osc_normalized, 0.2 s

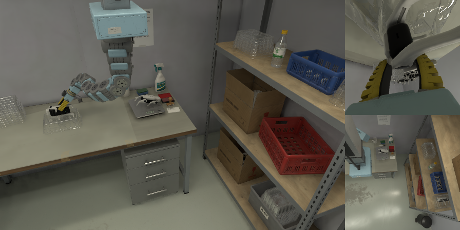R 559 424 128, -2 71 -71, -100 -4 0, 52. Base. Camera -1091 128 1043, 78 -27 -56, -33 -94 0

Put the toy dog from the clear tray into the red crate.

[0.052, -0.118, 0.146, -0.001, -0.004, -0.069, 0.09, 0.000, 0.000, 0.000]
